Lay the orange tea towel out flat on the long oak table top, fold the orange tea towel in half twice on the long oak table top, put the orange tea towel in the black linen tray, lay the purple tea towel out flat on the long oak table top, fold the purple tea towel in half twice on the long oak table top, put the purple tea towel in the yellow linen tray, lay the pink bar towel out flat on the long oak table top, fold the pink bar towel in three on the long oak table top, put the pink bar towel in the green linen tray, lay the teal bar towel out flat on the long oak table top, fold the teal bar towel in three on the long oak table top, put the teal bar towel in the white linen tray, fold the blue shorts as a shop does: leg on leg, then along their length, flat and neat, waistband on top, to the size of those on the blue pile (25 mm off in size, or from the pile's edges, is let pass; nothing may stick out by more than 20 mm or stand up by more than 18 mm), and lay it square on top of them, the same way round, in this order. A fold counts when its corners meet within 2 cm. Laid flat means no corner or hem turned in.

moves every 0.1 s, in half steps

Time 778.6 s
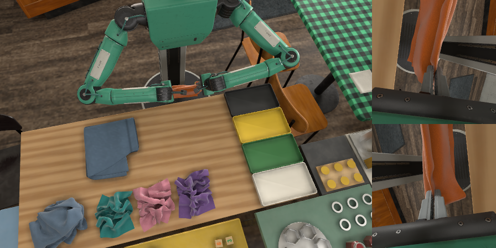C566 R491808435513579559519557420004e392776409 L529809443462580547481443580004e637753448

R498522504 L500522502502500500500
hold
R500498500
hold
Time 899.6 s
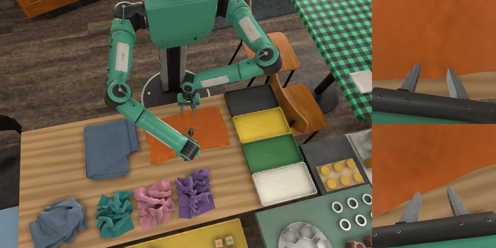C566 R513812345497597526600502505050e439727379 L513812401500597475400498494050e595712414

R533518535498466496500 L452520517498468496500
R529518533498468498500 L456518514498470496500
R520512522500482500500 L473510509500480498500
R507502507500494500500 L491502505
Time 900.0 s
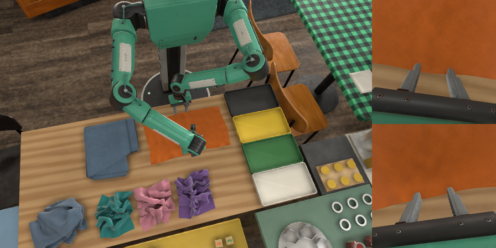C566 R518815350494597525597500523050e444729379 L505816403507597476403501476050e583717410

hold
hold
hold
hold
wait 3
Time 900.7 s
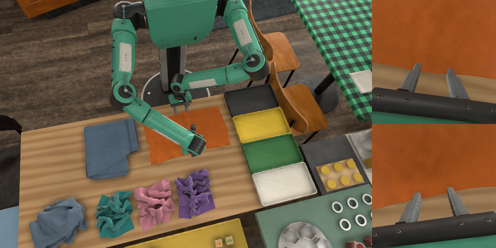C566 R518815350494597525597500523050e444729379 L506816403506597476403500477050e583717410

R500510504 L500510500
R499522506 L500524498
R501530506 L500530500
R502528504 L500528500
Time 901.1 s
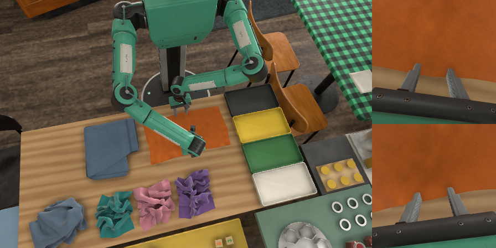C566 R518820351494597525597500523050e445731380 L506821403506597476403501476050e582721410

R501528506 L500528500
R499526506 L500526500
R500516504 L498514502
hold
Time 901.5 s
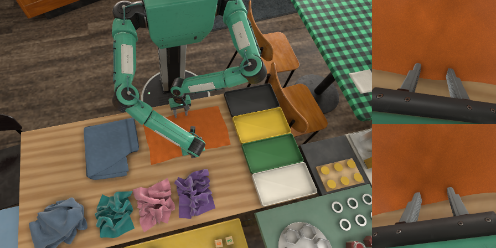C566 R518824351494597524597500523050e446734380 L505824403506597475403500476050e582724410

L500510502
hold
R500506502500500500497 L500510502500500500497
R500506502500500500508
R500506504500500500508
R500506504500500500508 L502510502502500500497
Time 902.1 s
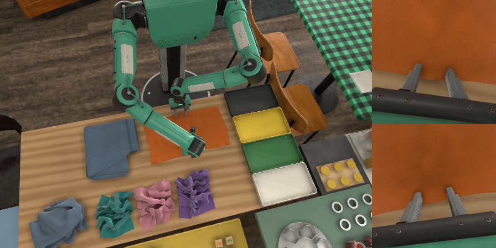C566 R518824351494597524597500523047e446734380 L505824403506597475403500476047e582724410

hold
R498506502502500500508 L502510502500500500497
hold
R500506504500500500497 L502510502500500500497
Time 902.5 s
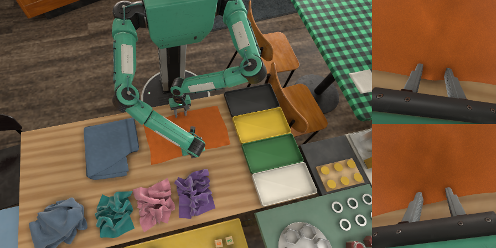C566 R518824351494597525597500523044e446735380 L505824403506597475403500477042e582724410

hold
R500506502500500500497 L502510502500500500497
hold
R498506504500500500497 L502510502502500500497
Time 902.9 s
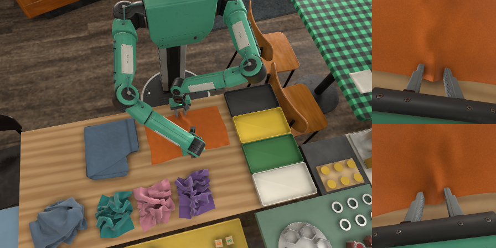C566 R518824351494597525597500523038e446734380 L505824403506596474403500477037e582724410

Le496502500
R500506504500498500497 L502510502500500500497
hold
R500506502500500500497 L502510502500500500497
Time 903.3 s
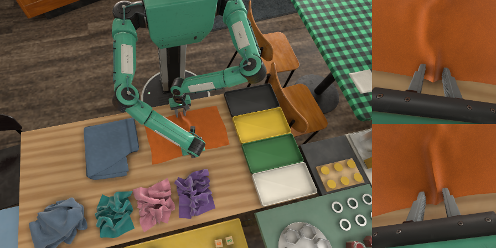C566 R518824351494597524597500523033e446734380 L505824403506597475403500477033e581723410

hold
R500506504502500500497 L502510502502500500497
hold
R498506504500500500497 L502510502500500500497
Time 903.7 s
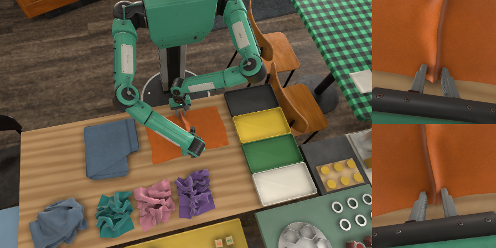C566 R518824351494597525597500523027e446734380 L505824403506597475403500477028e581723410

hold
R500506502500500500497 L502510502500500500497
hold
R500506504500500500497 L502510502502500500497
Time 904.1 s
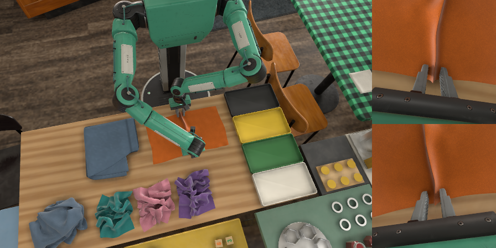C566 R518824351495597524597500523022e446734380 L505824403506597475403500477023e581723410

hold
R498506504500500500497 L502510502500500500497
hold
R498506502502500500497 L502510502500500500497
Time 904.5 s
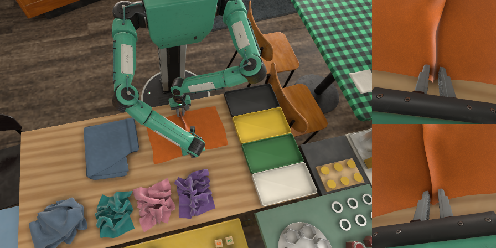C566 R518824351495597524597500523016e446734380 L505824403506597475403500477018e581723410

hold
R500506502500500502497 L502510502500500500497
hold
R500506504500500500497 L502510502502500500497
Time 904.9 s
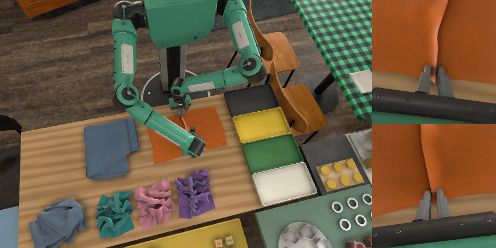C566 R518824351494597524597500523011e446734380 L505824403506597474403500477013e581723410

hold
R498506504500498500497 L502510500500500498497
hold
hold
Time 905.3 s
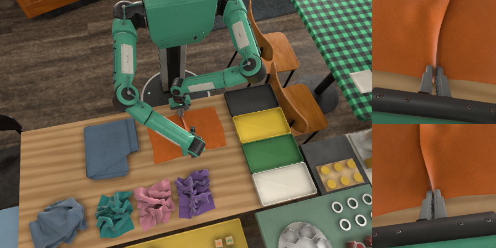C566 R518824351494597524597500523002e446734380 L505824403506597475403500477007e581723410

hold
hold
R498508502500500500497 L502510502500500500497
hold
hold
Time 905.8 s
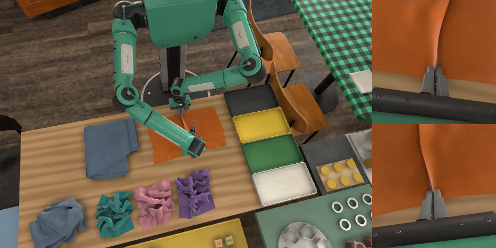C566 R518824351495597524597499523002e446735380 L505824403506597475403500477003e581723410

R498506502500500502504
R498498502 L502502500502498500497
R496484502 L502488500
R496470502500500500500 L502472500500500500500
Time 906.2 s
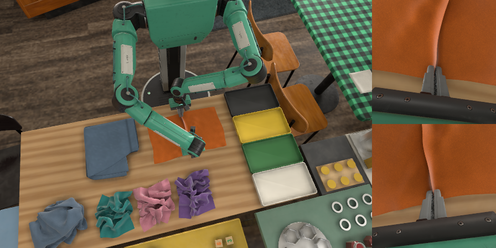C566 R518822351494597524597500523002e446734380 L505822402506597476403500476002e581723410

R498460504 L500460502498500500504
R500460504 L500460502
R500462502 L500462502500500500500e506474503
R500462500e502480498 L500464502e506472503
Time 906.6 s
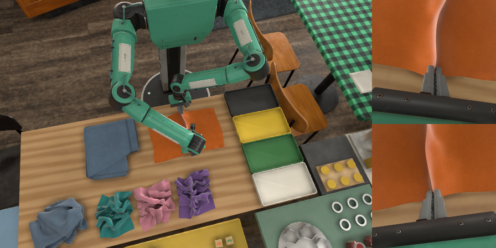C566 R517814351494597524597500523002e443730379 L505814402506597475403500477003e583717410

R502462502 L502464502
R502468502 L502470502
R500488504
L500496502
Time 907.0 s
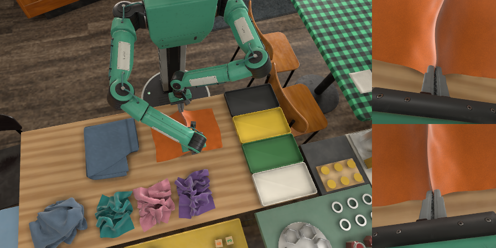C566 R517809351494597524597500523002e443725379 L505810402506597475403500476003e584713411

hold
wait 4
R502498502
hold
hold
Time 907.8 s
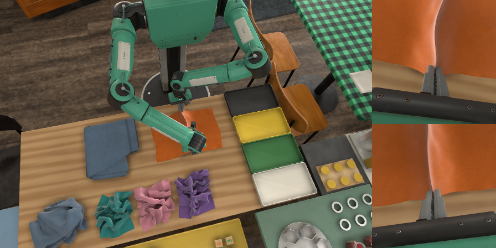C566 R518809351494597525597500523002e443725379 L505810402506597475403500477003e584713411

hold
R500474502 L502472502
R498448502 L504446502
R500432502 L504434502
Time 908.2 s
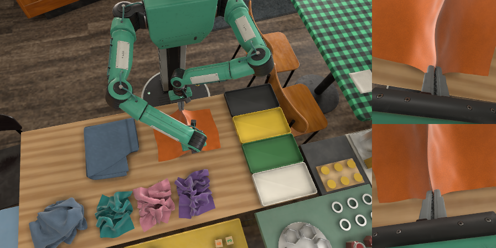C566 R517803351494597524597500523002e442723379 L506802402506597475403500477003e585710411

R502432504 L502434502e511456509
R502432504 L500434500e509456509
R502432502 L500436500e511462511
R502432502 L500436502e511464511
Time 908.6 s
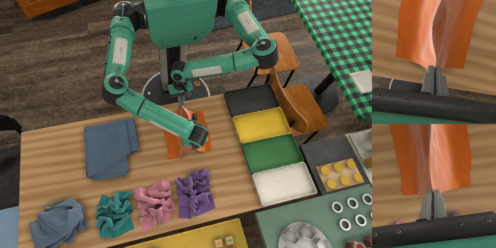C566 R518788351494597524597500523002e440715379 L506789402506597475403500477003e587700413

R500434502 L500436502e511464511
R500432502 L498434502
R502436504 L498434504
R502436504 L498434504
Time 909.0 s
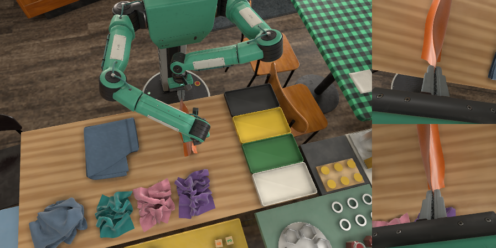C566 R518774351494597524597500523002e439708380 L505775402506597475403500476003e589692416

R497440506500502500500 L502442504500502500500
R488460517500512502500 L511464511500512502500
R477486528502524504500e474484503 L520486520502524504500
R473498533501530506500 L528496525501530506500
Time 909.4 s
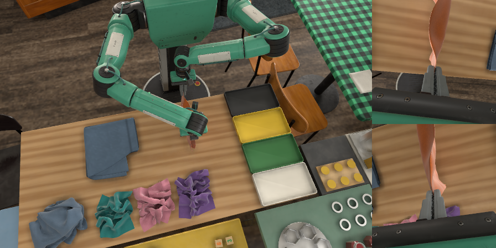C566 R514768355495597525599502511002e434703381 L508768405501597475401498488003e595689419

R473498533501530506500 L528498525501530506500
R473498533501530506500 L528498525501530506500
R473496531502530504500 L528496525502530504500
R475496532502530504500 L528496525501530506500e554508527
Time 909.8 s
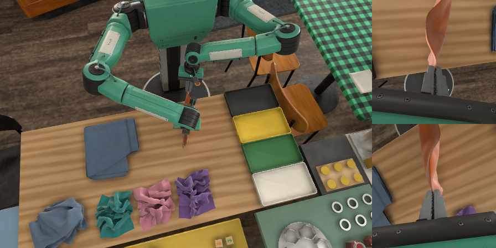C566 R509768361497596527599506489002e426701382 L514768410492597477401494511003e607691423

R477496534501530506500 L526496525499530506500e553510529
R478494536501530506500 L526496525499530506500e553514529
R477494534502530504500 L528496525502530504500
R475496532502530504500 L528496525502528504500
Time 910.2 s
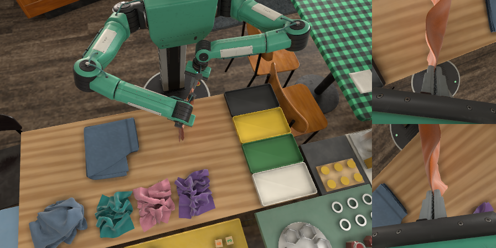C566 R504767368500596528594510467002e418699384 L520767415483597480406490532003e618693430

R475498532501530506500 L526498525501528506500
R475496532501530506500 L526498525501530506500
R476498536501528506500e471488513 L526498525501530506500
R478500544504528504500e471488513 L520500520504530504500
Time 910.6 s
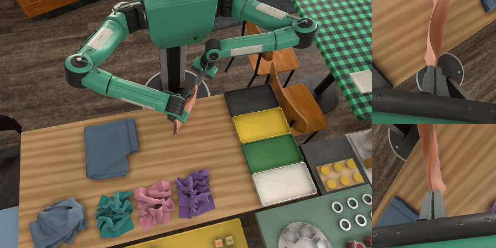C566 R498767376502596529584514448002e411697387 L525767419475596486416486552003e629697437

R479500552506530505500 L515500516506530505500
R478502556508530505500 L511500513508530505500
R479504554508530505500 L511502513508530505500
R481502554508530505500 L511504513506530505500
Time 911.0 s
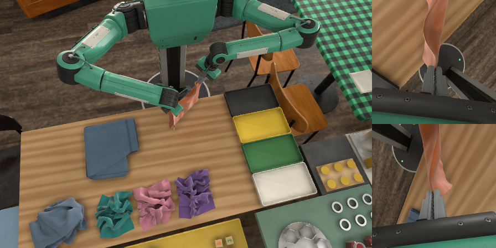C566 R494768387506594532570519431002e403696390 L528768422470595497430480569003e634702441

R483502555508530505500 L511504513505530507500e517518514
R481502554508530505500 L513502515508530505500
R480502556508530505500 L513502513508530505500
R478504556508530505500e470496517 L513502513506530505500
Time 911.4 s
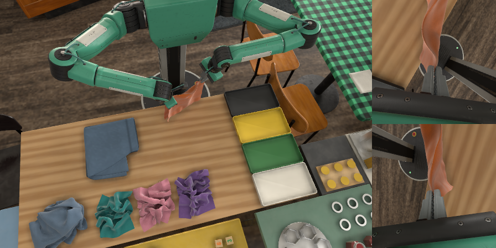C566 R490769398510593536552526418002e396695393 L531769424466594509448474581002e638705444

R480502556506528505500e470492519 L515502516506530505500
R482500559506528505500e472496519 L515500514508530505500
R484502561508530505500e472500517 L513500513508530505500
R484500559508530505500e472498517 L513502513508530505500
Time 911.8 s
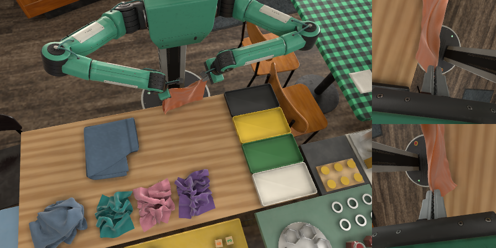C566 R486770411515592537532531410002e389694398 L534769427466592521468468589002e640710445

R482504557508528505500e474500516 L513506515508526505500
R485520555512518505500e485512505 L503522530512516505500
R489540553516506504500e501526490 L494540544516506506500
R489550551520500504500e510534485 L491550551518502504500
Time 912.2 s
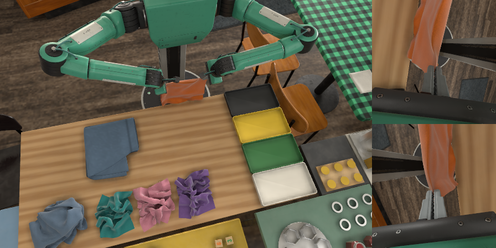C566 R483775422516588544521540411002e386696399 L534775434466588533479458588002e640715445

R489550549520500506500 L491552551518500504500
R489548549518500506500 L491550551518500504500
R490544545516500504500 L491544547516500504500
R493528529510500501500 L495526532510500503500
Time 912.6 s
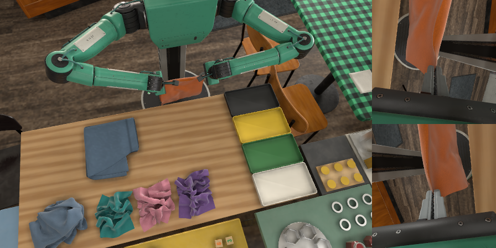C566 R481786431514582555520552417002e388704396 L532785444464582544480447583002e640724445

L497508514
hold
hold
hold
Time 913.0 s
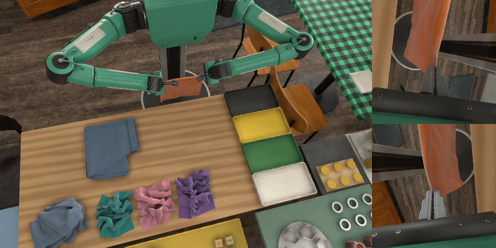C566 R481786432514582555520553417002e388705395 L532786444463582544480447582002e640725445

hold
L500498500
R498500500
hold
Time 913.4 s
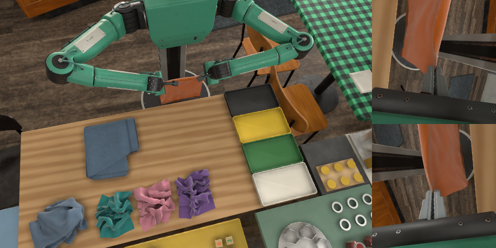C566 R481786431514582555520552417002e388705396 L532786444463582544480447582002e640725445

R500498502 L500500502
hold
hold
hold
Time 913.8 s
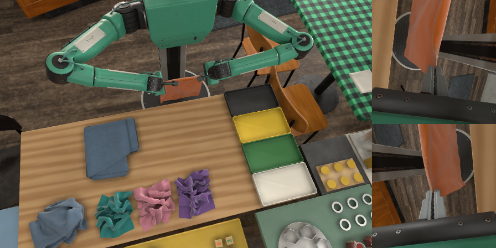C566 R481786432514582555520553417002e388705396 L532786444463582544480447582002e640725445

hold
hold
hold
hold
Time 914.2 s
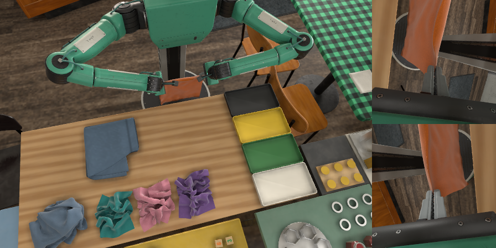C566 R481786432514582555520552417002e388705396 L532786444463582544480447582002e640725445

hold
hold
hold
hold
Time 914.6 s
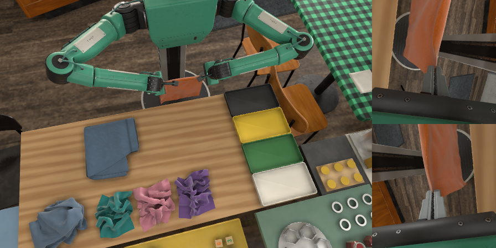C566 R481786432514582555520553417002e388705396 L532786444463582544480447582002e640725445

hold
hold
hold
hold
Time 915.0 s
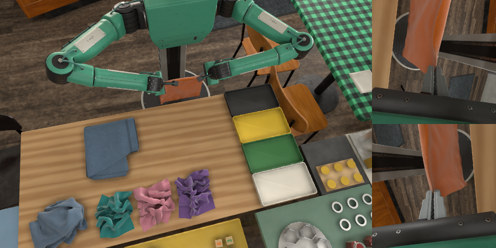C566 R481786432514582555520553417002e388705396 L532786444463582544480447582002e640725445

hold
hold
R504510482 L504510482
R508522463502500500500 L508522461502500500500
R513528451 L511528451e493512491
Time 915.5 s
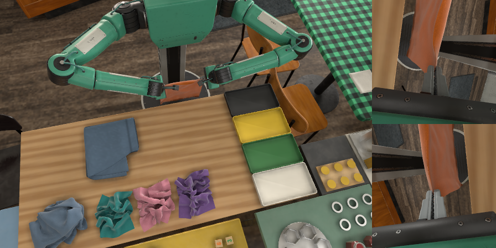C566 R482789426514581556520554418002e389707395 L533789438463581545480446582002e640727445

R513526451 L513528451e491510491
R512524455500500502500 L513526453500500500500e493510491
R510524457e523512486 L513524453
R510524455502500500500e523514486 L513522453502500500500
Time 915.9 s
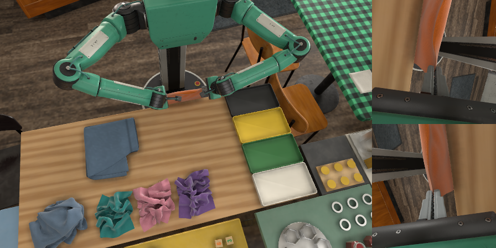C566 R485795416513581557519554418002e393710392 L536795427463581546480445581002e638729443

R511520451 L511520453
R513522451502500500500 L511524453502500500500
R513520449502500500500 L511524453
R513522451 L508522455502500500500
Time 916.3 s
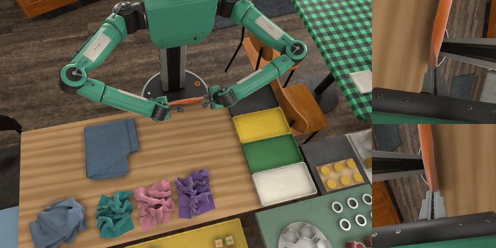C566 R487800404513580559519556419002e398713389 L538800417463580547481444580002e635732440

R513522453502500500500 L509522453
R511524453 L511522451502500502500
R511522449e534516485 L511522451
R511520449502500502500e536514485 L513520449502500500500
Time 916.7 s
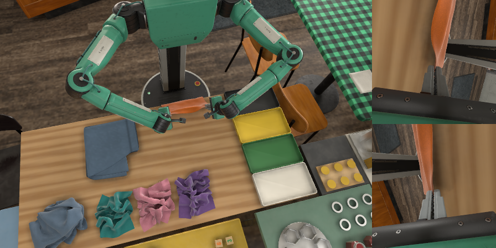C566 R490805393512579560519557420002e403717386 L540805406462579549481442579002e631735437

R511518447e538518486 L513516445e485510488
R511518445504500500500e537524488 L513516445502500500500e472510477
R515514445 L513514445504500500500
R513518445502500502500 L513518447504500500500
